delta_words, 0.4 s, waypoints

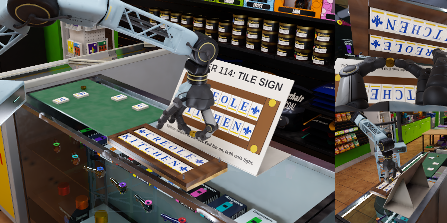R 81 592 1220, -4 100 3, -75 -5 66, 20, tips 0 -25 158, 30 111 168, 0 18 160, -30 111 167. Camera 678, 0 39 92, 100 -1 0

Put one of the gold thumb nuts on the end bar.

R right 69 down 7 near 54 ccw 11 close 14t500502499i500500500m500497499r500500500
